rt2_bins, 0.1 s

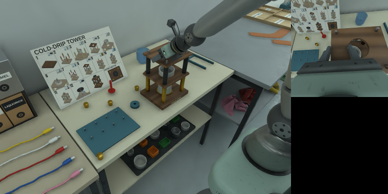R 569 13 249, 72 3 -69, 4 -100 0, 56. Base. Camera 30 561 690, 57 -49 -66, -65 -76 1

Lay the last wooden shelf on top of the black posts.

0 128 128 128 127 129 128 87 128 128 128
